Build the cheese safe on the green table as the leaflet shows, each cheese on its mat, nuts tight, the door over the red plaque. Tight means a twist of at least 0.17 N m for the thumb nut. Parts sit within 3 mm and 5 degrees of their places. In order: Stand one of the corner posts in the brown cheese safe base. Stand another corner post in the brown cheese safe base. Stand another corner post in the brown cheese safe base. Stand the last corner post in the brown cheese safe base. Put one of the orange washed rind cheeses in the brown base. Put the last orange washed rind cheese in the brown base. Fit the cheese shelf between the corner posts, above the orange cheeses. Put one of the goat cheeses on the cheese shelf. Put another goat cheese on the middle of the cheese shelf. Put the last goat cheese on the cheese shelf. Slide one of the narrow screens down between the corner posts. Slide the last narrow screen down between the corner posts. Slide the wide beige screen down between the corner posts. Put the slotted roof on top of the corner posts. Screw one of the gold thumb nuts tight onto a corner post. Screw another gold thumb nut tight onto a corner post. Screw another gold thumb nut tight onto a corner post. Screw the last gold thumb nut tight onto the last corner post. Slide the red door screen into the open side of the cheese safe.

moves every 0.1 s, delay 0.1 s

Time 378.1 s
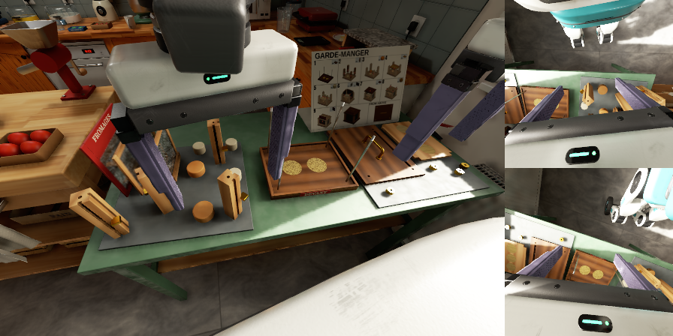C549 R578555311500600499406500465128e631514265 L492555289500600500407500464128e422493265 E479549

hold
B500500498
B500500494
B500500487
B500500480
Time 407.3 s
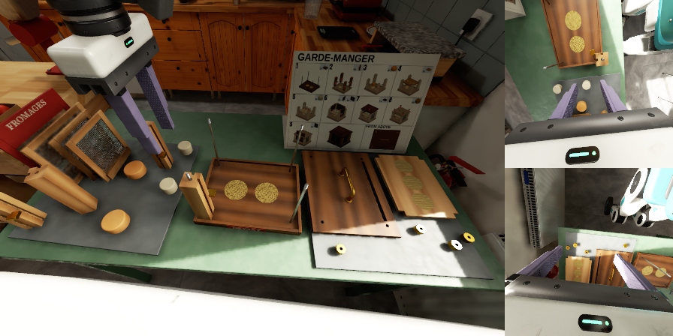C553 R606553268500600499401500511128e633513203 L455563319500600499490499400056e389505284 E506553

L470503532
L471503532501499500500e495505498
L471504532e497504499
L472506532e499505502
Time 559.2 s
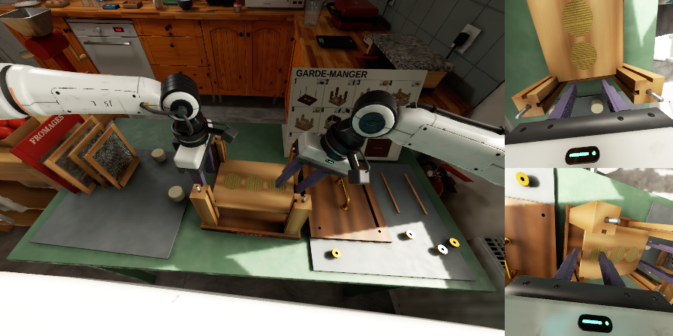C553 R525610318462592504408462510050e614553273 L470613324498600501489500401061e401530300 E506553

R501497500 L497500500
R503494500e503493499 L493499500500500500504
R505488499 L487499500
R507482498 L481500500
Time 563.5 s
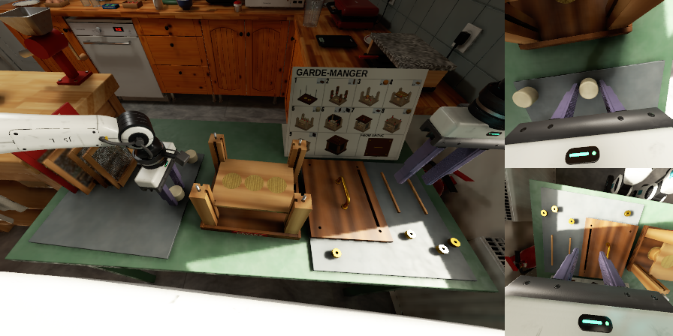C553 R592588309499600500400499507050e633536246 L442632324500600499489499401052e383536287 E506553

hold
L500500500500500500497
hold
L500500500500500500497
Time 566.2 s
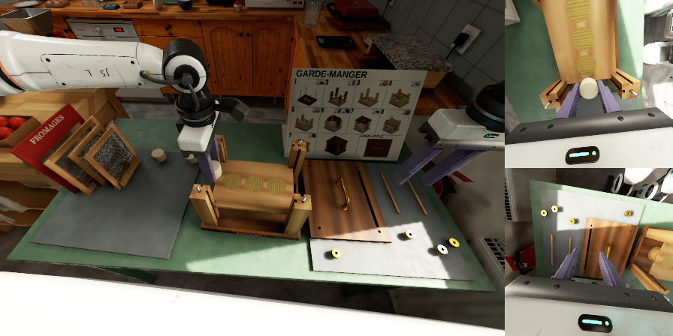C553 R592589309500600500400500507050e633536246 L481601323499600499489499401043e411524305 E506553

L543501495e537497512
L544501495
L545501495
L544500496
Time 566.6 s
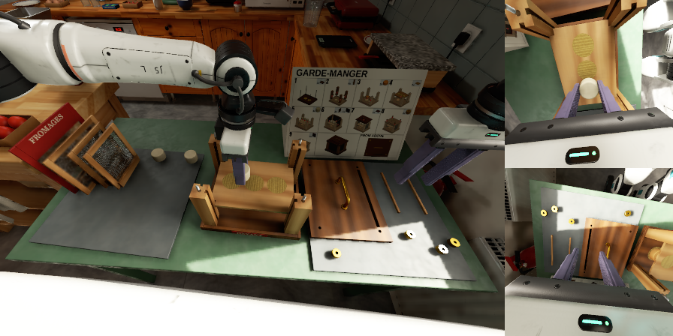C553 R592589309499600500400499507050e633536246 L500600320499600499489499401043e429523309 E506553

L541501496
L536502496
L524508497
L513514499
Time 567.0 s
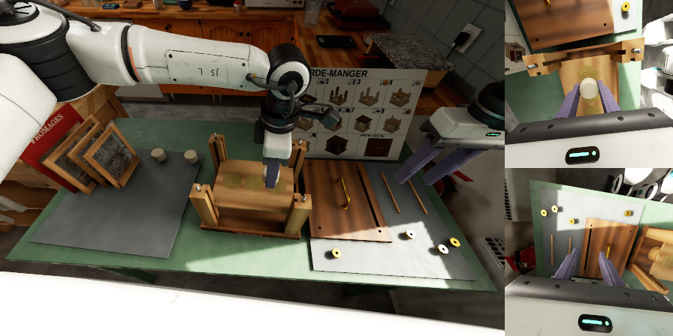C553 R592589309499600500400499507050e633536246 L517601318499600499489499401043e443525310 E506553

L505513500
L501508500
L500504501
hold
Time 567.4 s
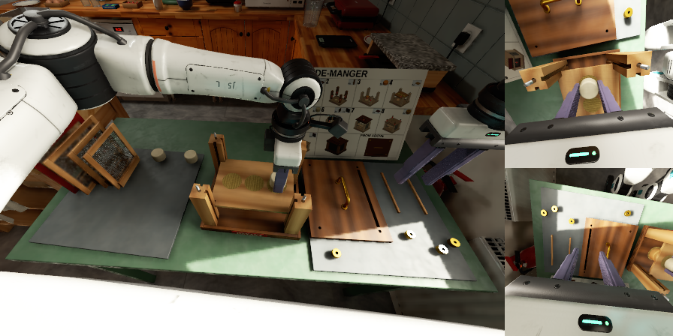C553 R592589309499600500400499507050e633536246 L519606318499600499489499401043e445527310 E506553

hold
hold
L499500500
L499501500
L498502500
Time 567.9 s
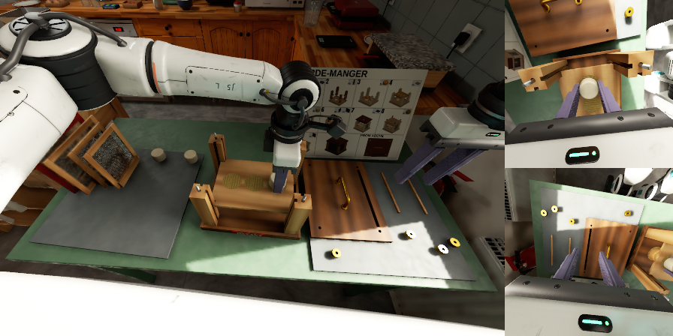C553 R592589309499600500400499507050e633536246 L519607318500600499489499401043e445527310 E506553

L498503499
L499504499
L500504500
L500503500
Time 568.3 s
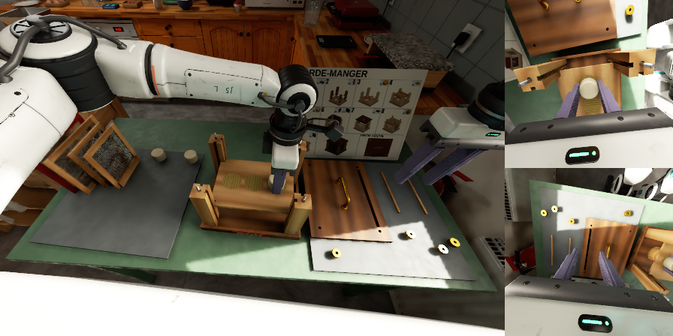C553 R592589309499600500400499507050e633536247 L518608318500600499489499401043e444528311 E506553

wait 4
L500502500500500500519
L500500500
hold
hold
hold
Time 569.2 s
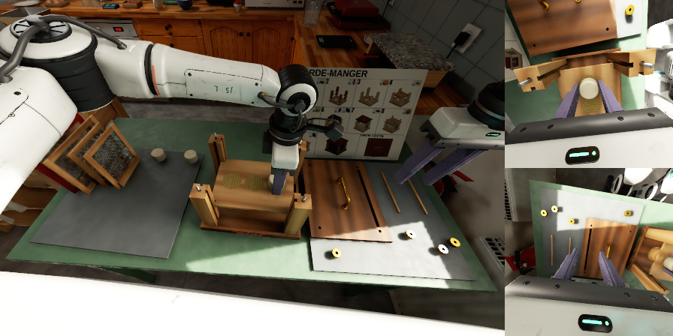C553 R592589309499600500400499507050e633536246 L518608318500600499489499401062e444527311 E506553

hold
hold
L500497500
L500493500
L499487500
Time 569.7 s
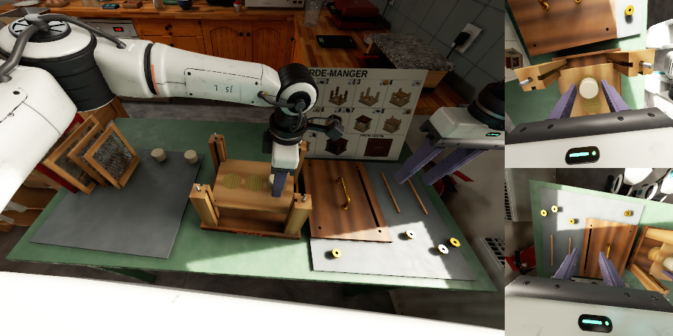C553 R592589309499600500400499507050e633536246 L518606318500600499489499401062e444527311 E506553

L497483500
L488482501
L477484502500500500505
L467491504
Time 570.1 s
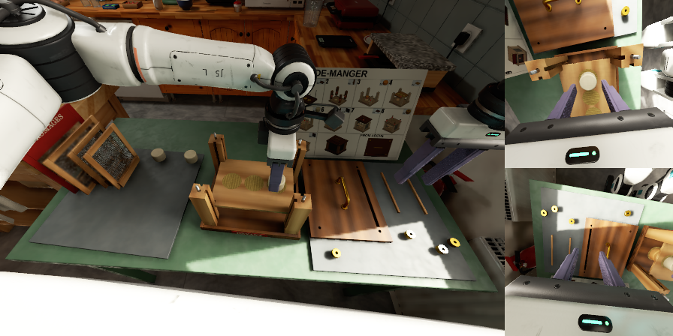C553 R592589309499600500400499507050e633536246 L513599319500600500489500401062e438523310 E506553

L460498504500500500503
L456501504e460497494
L456500505e461496491
L458500505
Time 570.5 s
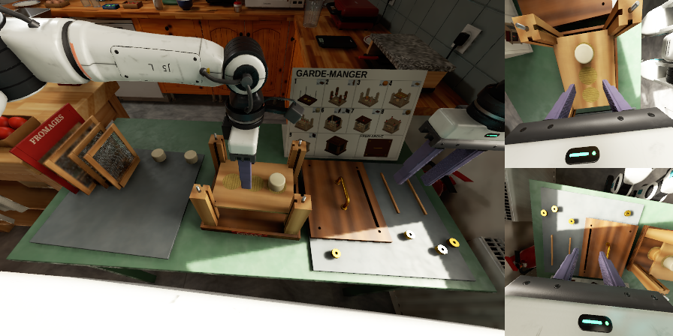C553 R592589309499600500400499507050e633536246 L494599321500600500489500401065e420522307 E506553

L459501504
L458500505
L457500505
L457499506
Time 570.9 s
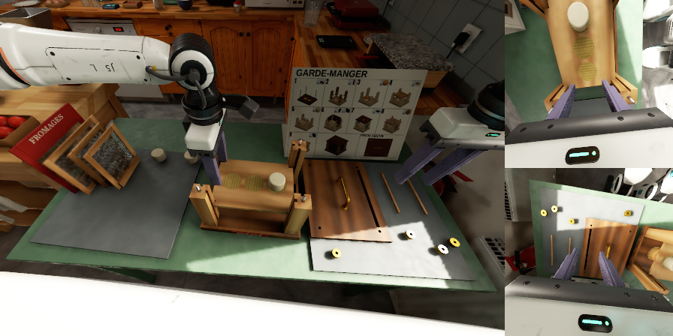C553 R592589309499600500400499507050e633536246 L476599323500600500489500401065e404523301 E506553

L458500508499500501503
L462502514
L466505521e484502489
L473509529
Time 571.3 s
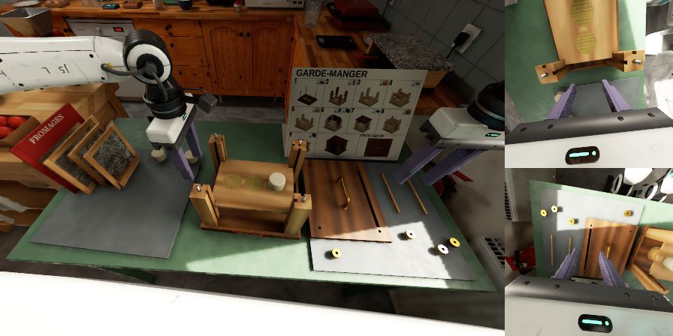C553 R592589309499600500400499507050e633536246 L459600329500600499489499401068e393525294 E506553

L481512534
L485513537
L486513538
L487513537
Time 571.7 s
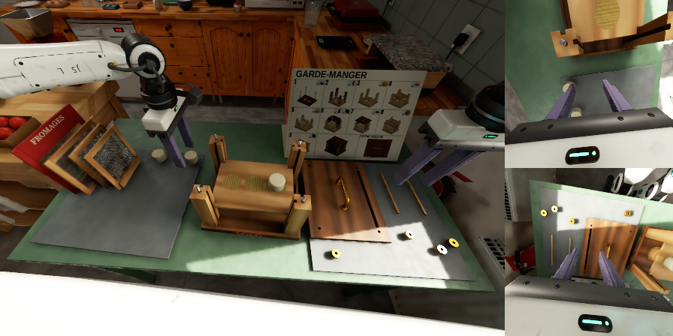C553 R592590309499600500400499507050e633536246 L451606345500600498489498401068e395528297 E506553

L489515535
L491520531
L493525525
L495527518
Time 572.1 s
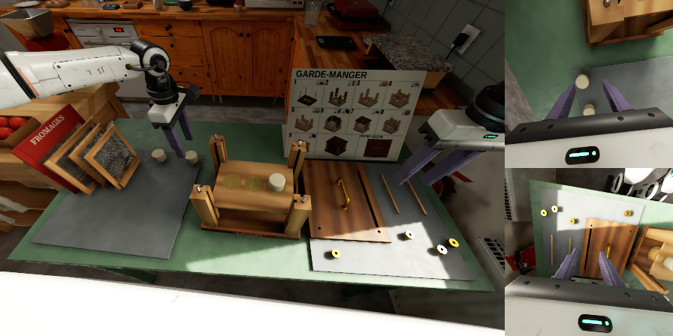C553 R592590309499600500400499507050e633536246 L447615359500600498489498401068e402534301 E506553

L497527512
L498527506
L499526503
L499524501
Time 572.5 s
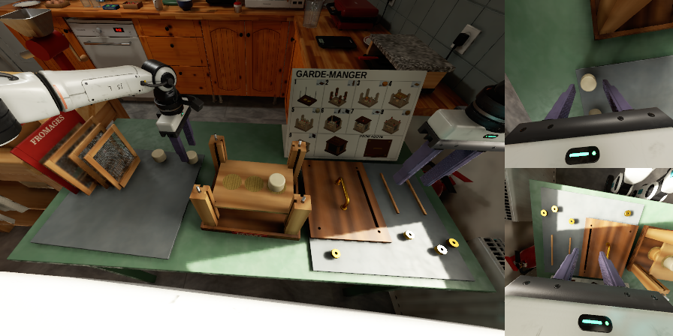C553 R592590309499600500400499507050e633536246 L446626362500600499489499401068e405540303 E506553

L500521500501500500500
L501514500
L500508500
hold
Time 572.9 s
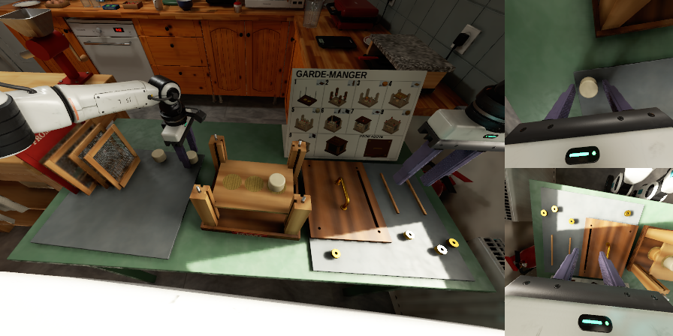C553 R592590309499600500400499507050e633536246 L446633362500600499489499401068e406543303 E506553

L500501500
L500500500500500500497
L500500500500500500508
hold
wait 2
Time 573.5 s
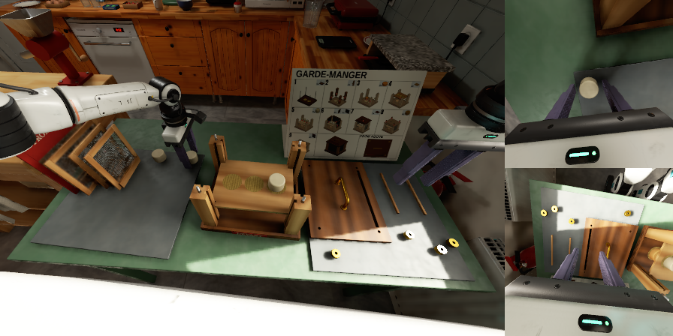C553 R592590309499600500400499507050e633536246 L446633362500600500489500401066e406543303 E506553

L500500500500500500497
hold
hold
L500500500500500500497
hold
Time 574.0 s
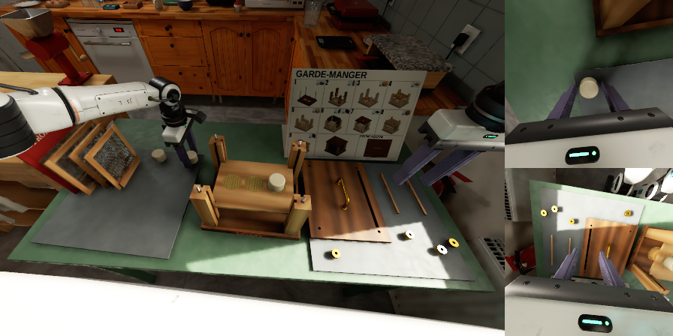C553 R592590309499600500400499507050e633536246 L446633362500600500489500401060e406543303 E506553

L500500500500500500497
hold
L500500500500500500497
hold
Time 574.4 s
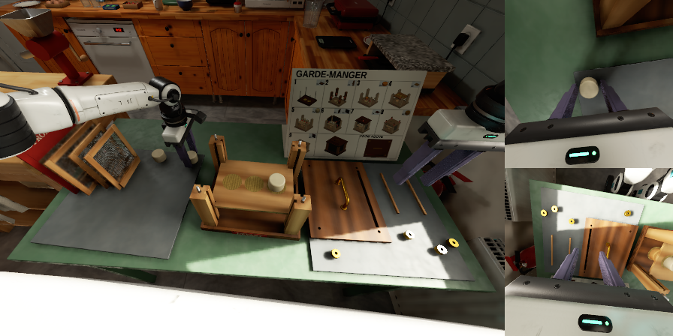C553 R592590309499600500400499507050e633536246 L446633362500600500489500401054e406543303 E506553

L500500500500500500497
hold
L500500500500500500497
hold
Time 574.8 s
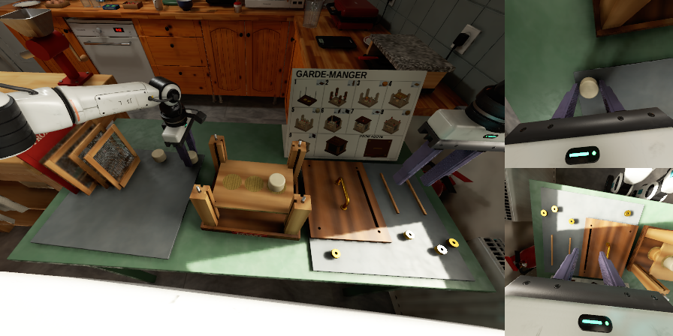C553 R592590309499600500400499507050e633536246 L446633362500600500489500401048e406543303 E506553

L500500500500500500497
hold
L500500500500500500497
hold
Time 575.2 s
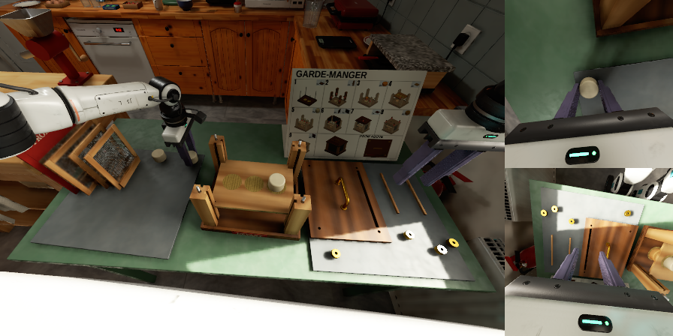C553 R592590309499600500400499507050e633536246 L446633362500600500489499401043e406543303 E506553

L500500500500500500497
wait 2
L500497500500500500496
L500492499500500500508
L500485500e497489499
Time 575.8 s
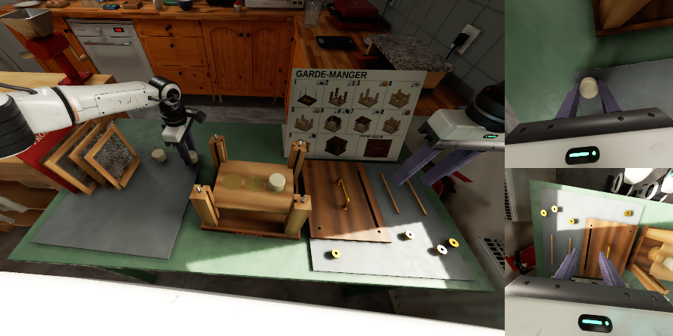C553 R592590309499600500400499507050e633536246 L446632362499600500489499401042e406542303 E506553

L500479500
L500472499
L501466497
L503463491
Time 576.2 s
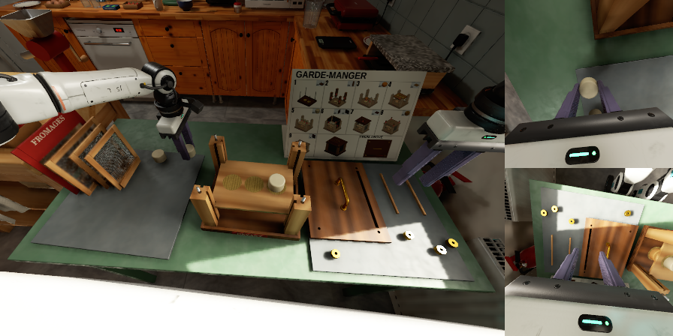C553 R592590309499600500400499507050e633536246 L446621361500600500489500401043e403536302 E506553

L505464483
L508471474
L512478467
L514484463
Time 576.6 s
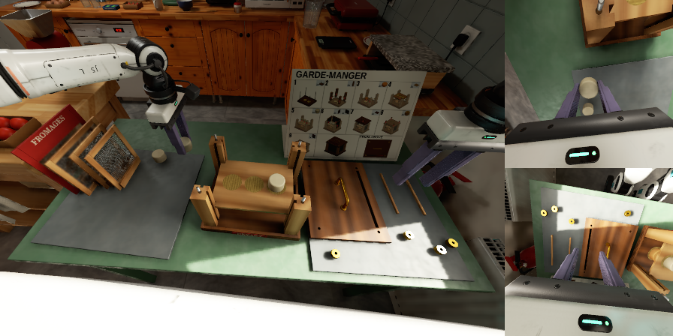C553 R592590309499600500400499507050e633536246 L449607351499600500489500401043e397530298 E506553

L515488461
L517492460e492492493
L520493461e497492496
L525494465e503494501
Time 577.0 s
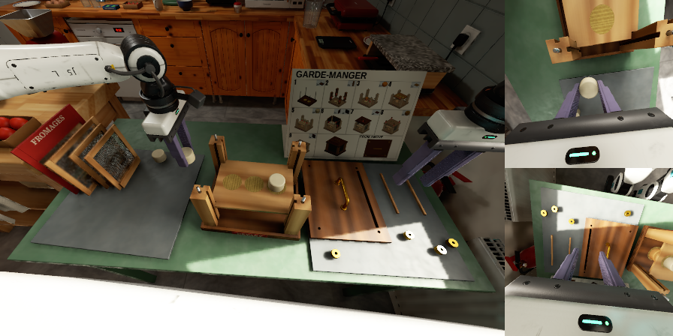C553 R592589309499600500400499507050e633536246 L457602334499600500489500401043e393525295 E506553

L530495470
L536496478
L540498486
L543500492
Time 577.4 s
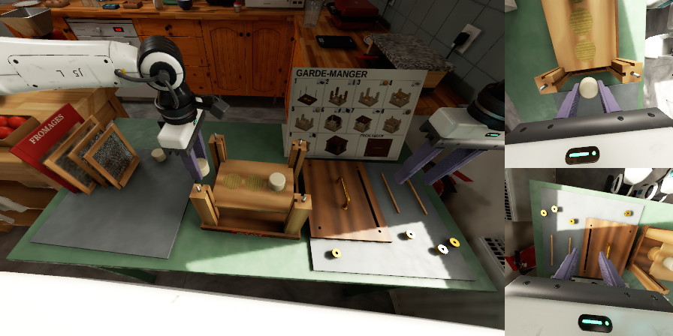C553 R592589309499600500400499507050e633536246 L472600324499600500489500401043e401524300 E506553

L544501495
L544500496
L543500497e537497513
L539502496e536497511
